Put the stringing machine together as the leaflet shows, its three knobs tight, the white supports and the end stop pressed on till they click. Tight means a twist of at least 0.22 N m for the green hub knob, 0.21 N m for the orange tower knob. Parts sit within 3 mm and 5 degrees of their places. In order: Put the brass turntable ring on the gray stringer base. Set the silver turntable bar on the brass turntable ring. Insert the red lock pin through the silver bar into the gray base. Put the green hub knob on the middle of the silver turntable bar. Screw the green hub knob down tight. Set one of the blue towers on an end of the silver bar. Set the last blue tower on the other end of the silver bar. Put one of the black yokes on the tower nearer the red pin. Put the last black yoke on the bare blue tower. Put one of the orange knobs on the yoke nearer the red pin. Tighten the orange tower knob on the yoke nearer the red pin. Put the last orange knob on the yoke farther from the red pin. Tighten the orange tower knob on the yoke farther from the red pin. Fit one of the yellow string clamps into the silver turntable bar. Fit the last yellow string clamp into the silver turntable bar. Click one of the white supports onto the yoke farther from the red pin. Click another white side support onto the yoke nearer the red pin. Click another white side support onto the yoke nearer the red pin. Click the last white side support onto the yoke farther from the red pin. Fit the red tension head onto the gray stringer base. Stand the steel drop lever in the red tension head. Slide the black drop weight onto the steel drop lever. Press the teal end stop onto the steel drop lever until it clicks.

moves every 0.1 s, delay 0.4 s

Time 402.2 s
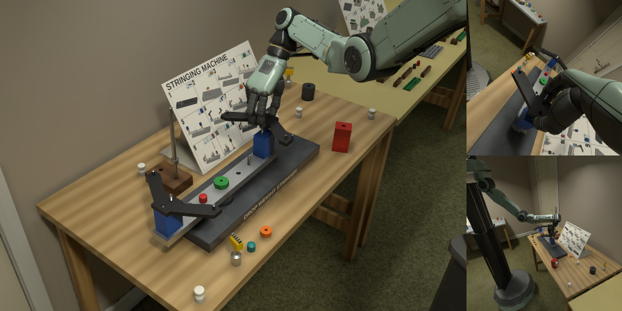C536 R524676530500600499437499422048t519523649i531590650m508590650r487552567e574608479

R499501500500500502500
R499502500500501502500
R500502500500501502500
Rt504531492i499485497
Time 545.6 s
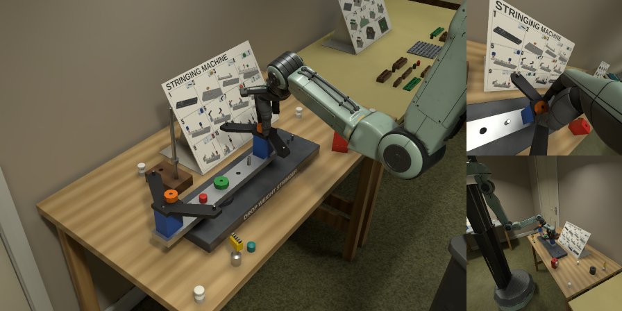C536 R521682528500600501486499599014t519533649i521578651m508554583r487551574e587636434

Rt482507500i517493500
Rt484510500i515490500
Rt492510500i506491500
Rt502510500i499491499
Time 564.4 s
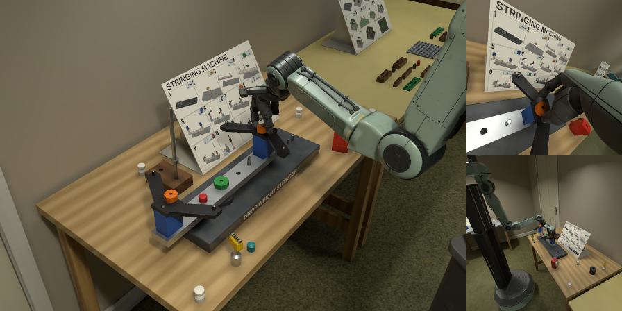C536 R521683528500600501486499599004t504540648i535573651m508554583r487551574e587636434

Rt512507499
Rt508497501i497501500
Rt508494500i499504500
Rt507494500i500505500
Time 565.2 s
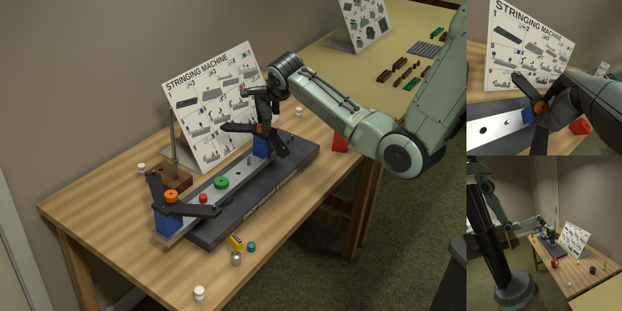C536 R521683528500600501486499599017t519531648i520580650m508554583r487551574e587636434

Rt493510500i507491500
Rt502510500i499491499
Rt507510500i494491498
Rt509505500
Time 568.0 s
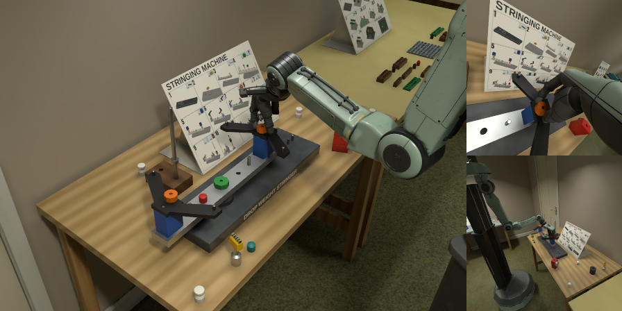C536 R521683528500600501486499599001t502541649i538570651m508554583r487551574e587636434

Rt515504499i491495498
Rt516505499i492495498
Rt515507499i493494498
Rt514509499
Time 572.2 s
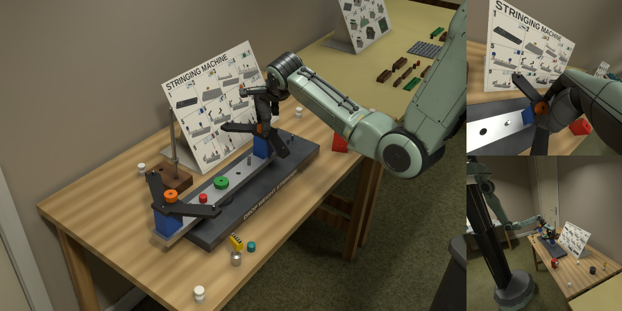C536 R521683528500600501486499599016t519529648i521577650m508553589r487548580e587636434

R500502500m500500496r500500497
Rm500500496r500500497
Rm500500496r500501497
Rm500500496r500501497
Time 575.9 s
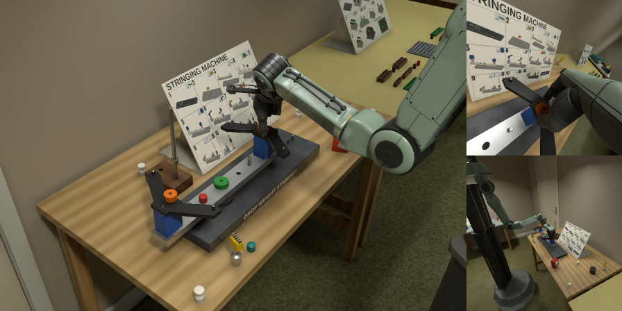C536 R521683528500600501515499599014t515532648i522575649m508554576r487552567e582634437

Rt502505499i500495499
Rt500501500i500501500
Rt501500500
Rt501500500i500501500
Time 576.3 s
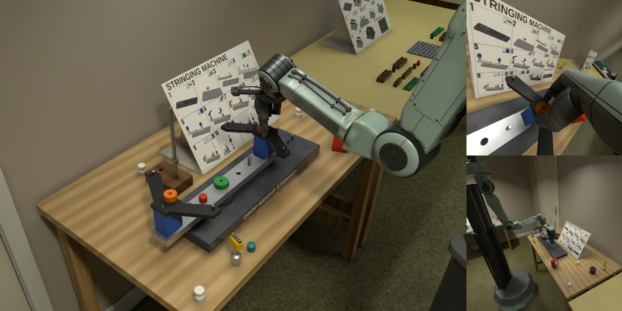C536 R521683528499600502504498600014t518531648i521576650m508554575r487552567e584635435

Rt501499500i500501500
Rt501499500i500501500
Rt500495500i499505500
Ri499505500
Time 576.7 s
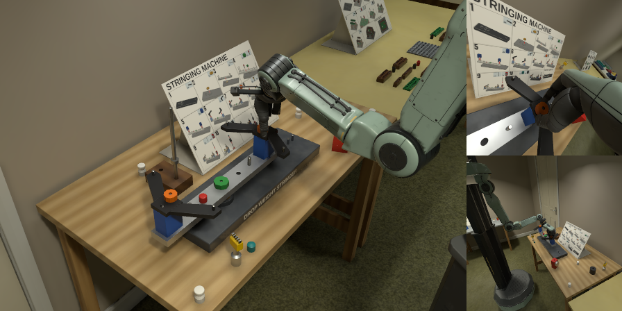C536 R521683528499600502504498600017t517530648i521577650m508554575r487552567e584635435

Rt500498500i499505500
Ri500503500
Rt500502500
hold
Rt500501500
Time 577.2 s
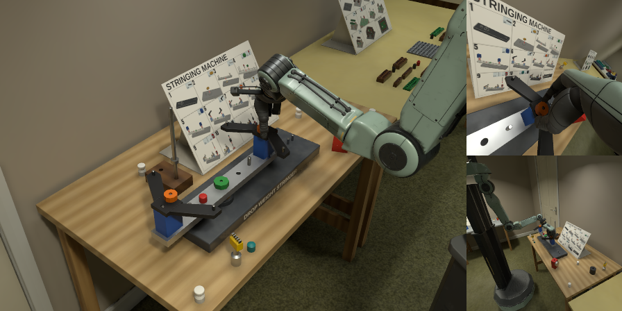C536 R521683528499600502504498600023t517526648i520581650m508554575r487552567e584635435

hold
hold
Ri500499500
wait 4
R500500500500499500500i500499500
hold
R500500500500499500500
R500500500500499500500
hold
R501500499
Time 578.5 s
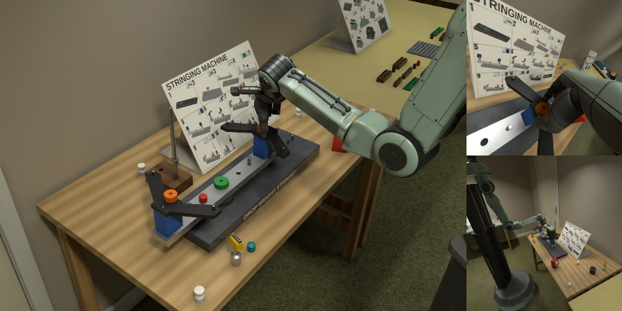C536 R521683528499600502504498600021t518527648i521582650m508554575r487552567e584635435

hold
Ri500501500m500499502r500499502
R500500501t501500500i500502500m500499505r500498504
Ri499503500m500499508r500499506
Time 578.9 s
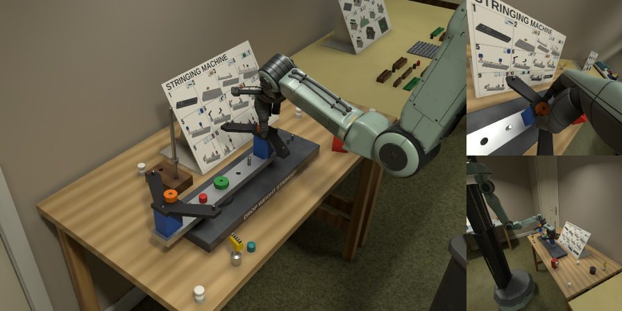C536 R521683528499600502503498600021t518527648i521582650m508554575r487552567e585635435

Rm500500507r500499506
Rt501500500m500500503r500498506
Rm500500503
hold
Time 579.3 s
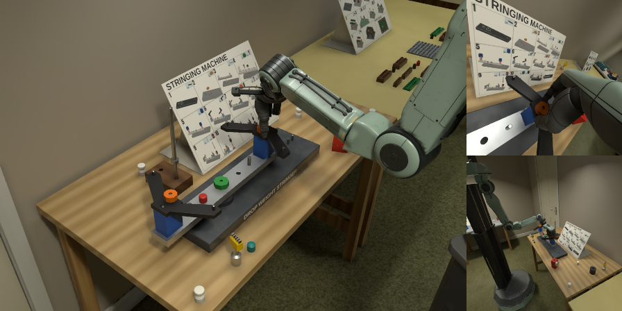C536 R521683528499600502503498600021t518527648i521583650m508553578r487551569e585635435

Rt500503500i500498500m500500505r500500503
Rt500504500i500496500
hold
Rt500499500i500496500
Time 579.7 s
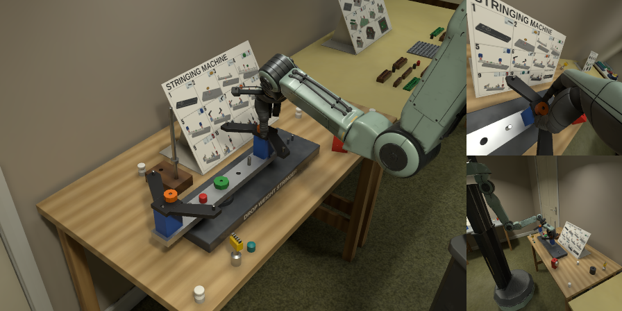C536 R521683528499600502503498600022t519527648i520585650m508552584r487548577e585635435

Ri500496500
Ri500496500
Ri500496500
Ri501496500
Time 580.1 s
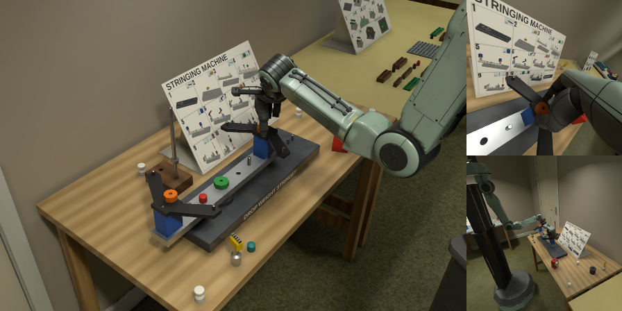C536 R521683528499600502503498600018t519530648i520582650m508552589r487548580e585635435

Ri501495500
R500501500i500499500
R500502499t501505500i500496499m500500499r500500499
R500502499t501509499i501492498m500500496r500500497
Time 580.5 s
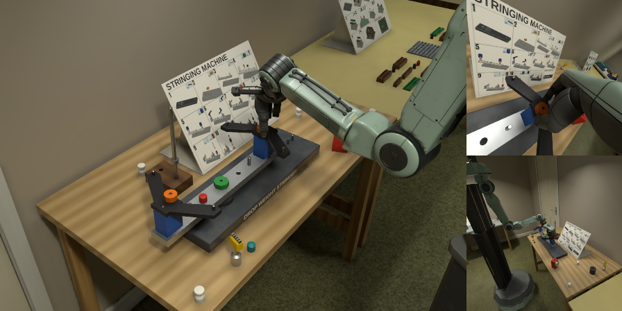C536 R521683528499600502503498600017t519528648i520578650m508552589r487548580e585635435

Rt501511498i501489497r500500496
Rm500500496r500500496
Rt501512498i502488497m500500496r500500497
Rm500500496r500500497
Rm500500496r500500497
Rm500500496r500501497
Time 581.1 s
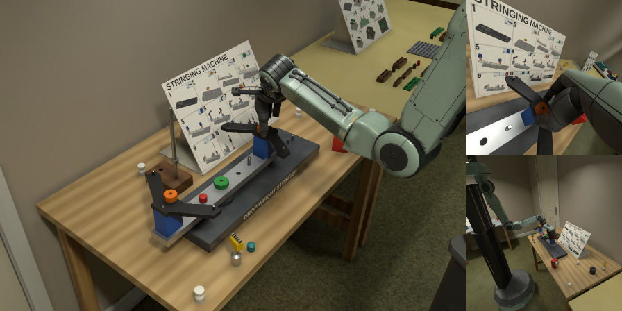C536 R521683528499600502503498600014t519530648i521575650m508552586r487549576e585635435

R500503500m500500496r500501497
hold
R500502499m500501498r500501497
hold
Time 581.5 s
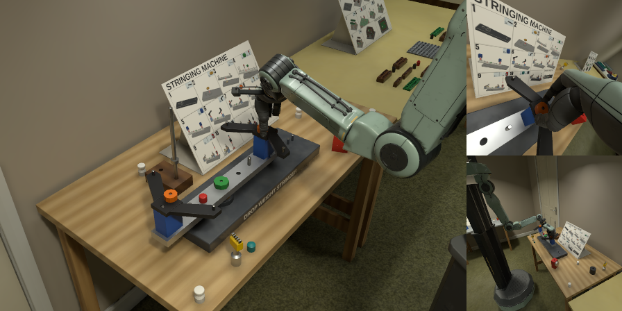C536 R521683528499600502503498600014t519531649i521575650m508553580r487549572e585635435

R500502500
Rm500501499r499501499
hold
hold
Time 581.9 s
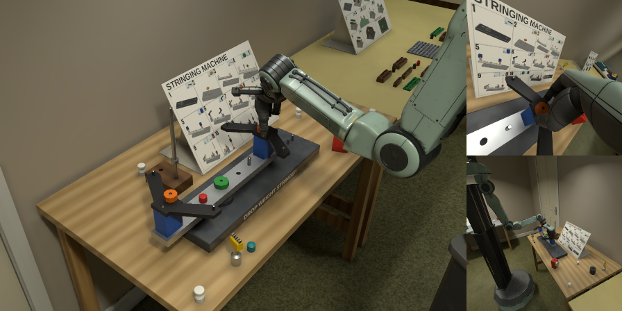C536 R521683528499600502503498600014t519531649i521575650m508553577r487550568e585635435

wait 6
R500502500499502500500
R500502500499506500500
R500502500500510500500
R500502499500511500500
R500502499500511499500
R500502500500511499500t505512497
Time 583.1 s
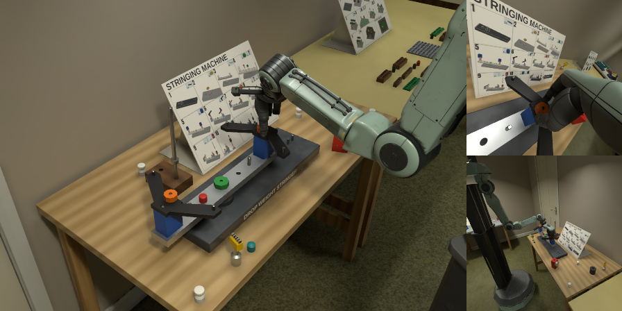C536 R521683528499600502505498600015t519531649i521575650m508555576r486551567e584635435

R500500500500496501500
R500500500
hold
hold
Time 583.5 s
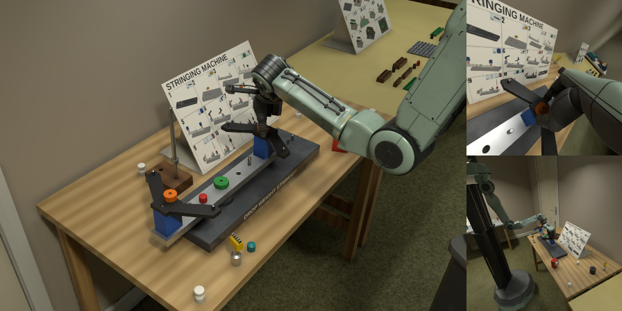C536 R521683528500600502519498598015t516531649i521575650m508555576r486551567e582634437

hold
Rt503506499i501494498
Rt500499500i500499500
Ri500501500
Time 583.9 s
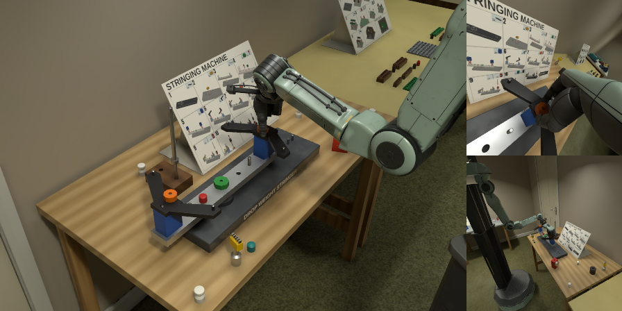C536 R521683528499600502515498599015t517530648i521575650m508555576r486551567e583635436

hold
Rt501500500i500501500
Rt501499500i500501500
Rt501495500i499505500m500500501r500500501
Rt501494500i498510499m500499506r500498506
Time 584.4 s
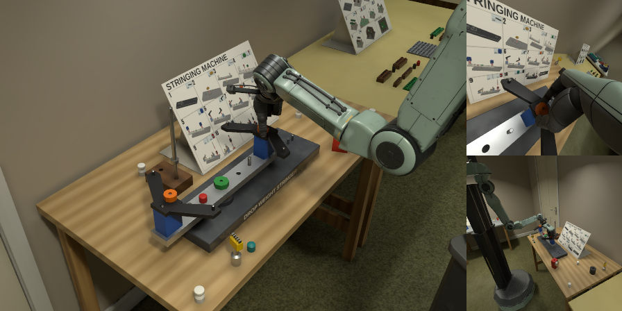C536 R521683528499600502515498599018t517529648i521577650m508555576r486551567e583635436

Rt502497500i498510499m500499507r501497508
Rt502501500i499506500m500500507r501498508
Rt501503500i500500501m500500507r500499506
Rt500503500i500498500m500499506r500500504
Rt500502500i500497500m499500502
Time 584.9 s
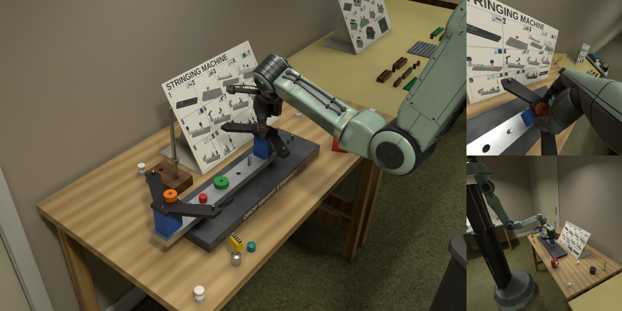C536 R521683528499600502515498599026t518524649i520584650m508554580r486550571e583635436

Rm499500502r500500501
hold
hold
Rm500500501
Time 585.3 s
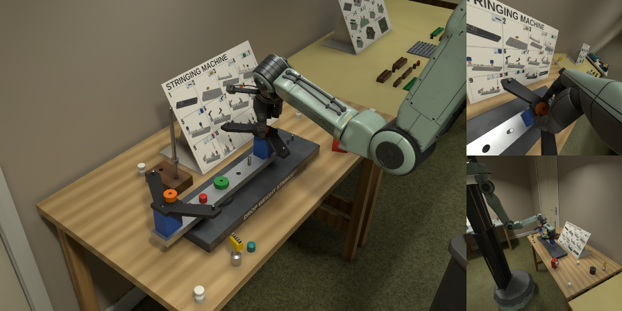C536 R521683528499600502515498599023t519527648i520586650m508553588r487548579e583635436

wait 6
Rt500503500i500496500
R500500499499500500500t500504500i500494500
R500499499498500499500t500504500i500494500
Rt500499500i501494500
R500500500i501494500
Rt501500500i500498500
Rt501511498i501489497m500500498r500500499
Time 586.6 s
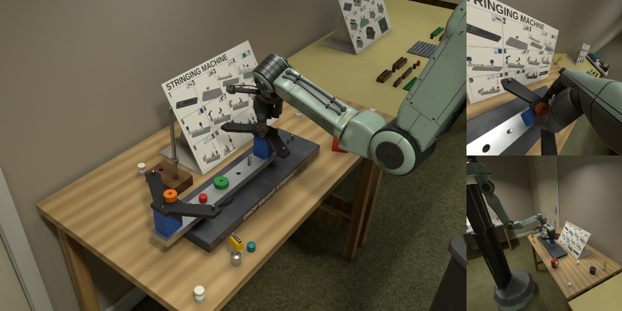C536 R521683528499600501515499599018t519529649i520582650m508553589r486548579e582635436

Rt502522495i503480493m500500496r500500497
Rt502524493i504476491r500500496
Rt502524493i504476491m500500496r500500496
Rt503527492i505473490m500500496r500500497
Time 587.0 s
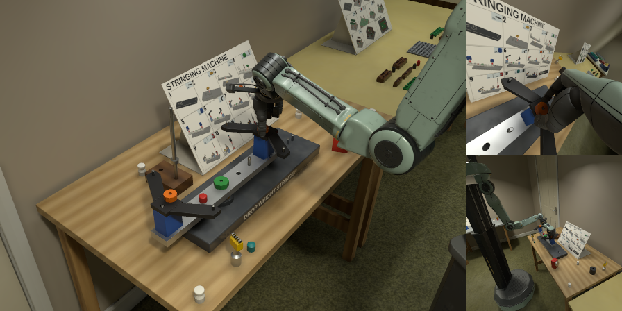C536 R521683528499600501515499599017t520529649i521578651m508553589r486548579e582635436

Rm500500496r500500497
Rm500500496r500501497
Rm500500496r500501497
Rm500500497r500501497
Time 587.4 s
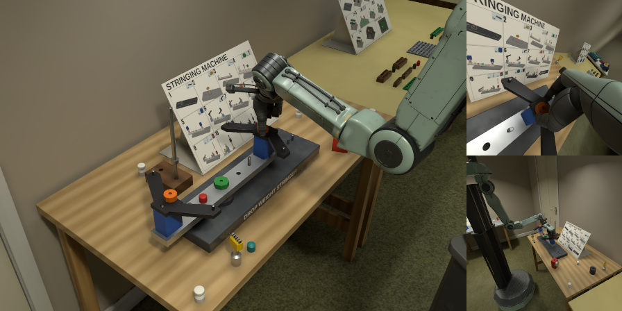C536 R521683528500600501515500599013t519532648i521576650m508553584r486548575e582635436

Rt503527492m500500497r500501497
hold
Rm500501498r500502498
hold
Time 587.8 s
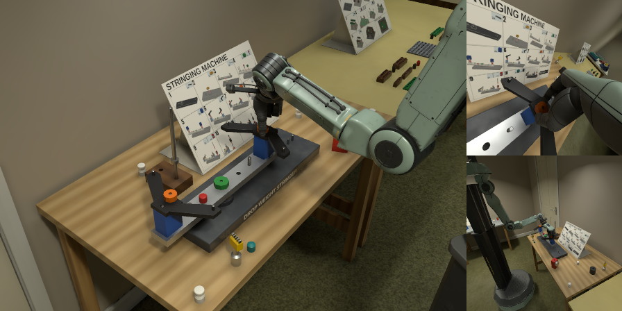C536 R521683528500600501515500599013t519532648i522576650m508553579r486549571e582635436

hold
R499500500500502500500
R500500500500505500500
R500500500500506500500t504527492
R500500500500505500500
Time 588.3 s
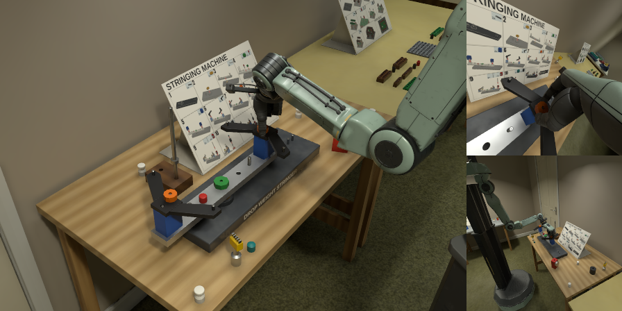C536 R521683528500600501515500599013t519533648i522576650m508554576r486552567e582635436

R500500500500505500500
R500500500500506500500t507527491
R500500500500506500500
R500500500500505500500
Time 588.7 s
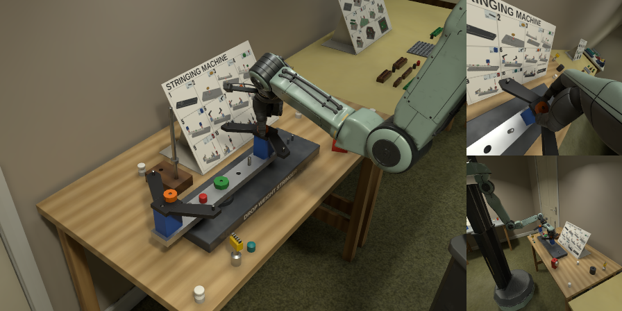C536 R521683528500600501522499598013t518532648i523576650m508554576r486552567e581634437

R500500500500506500500
R500500500500506500500
R500500500500504500500
R500500500499503500500t509527492
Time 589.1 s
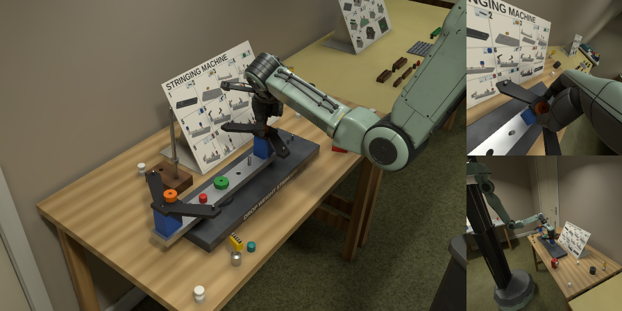C536 R521683528499600501530499595013t518532648i523576650m508554576r486552567e579634438

hold
R500500500500502500500t510528491
R500500500500503500500
R500500500500503500500
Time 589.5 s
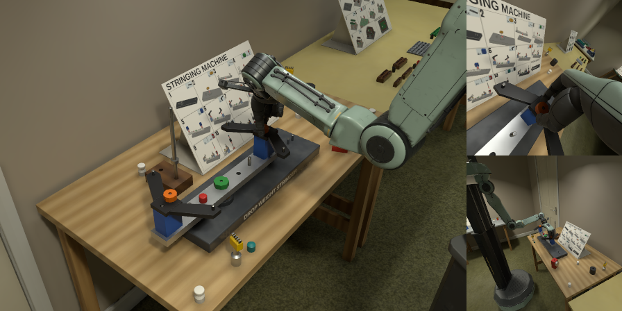C536 R521683528499600501536499593014t517532648i523576650m508554576r486552567e578633439

R500500500500502499500
R500500500500502499500t511528491i502474490
R500500500500503500500
hold
